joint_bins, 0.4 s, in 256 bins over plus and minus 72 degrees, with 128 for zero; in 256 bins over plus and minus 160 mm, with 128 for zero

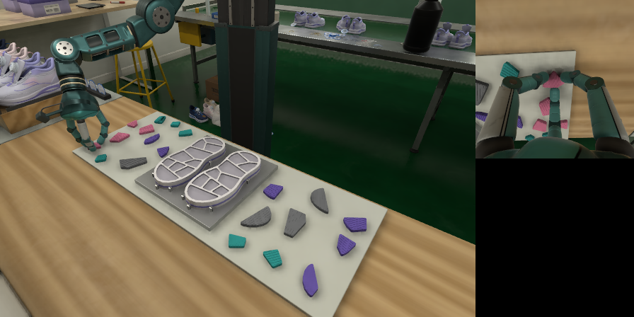R joints 31 37 46 40 -74 99, 553 -204 844, 0 0 -100, -74 -67 0, 24, tips 0 -20 152, 17 10 153, -18 10 152. Torso joints 756. Base. Camera 1033 469 1300, -74 -33 -59, -40 92 -1

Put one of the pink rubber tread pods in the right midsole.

127 116 166 130 107 125 13 128 129 128 127 127 127 130 127 127 128 128 128 128
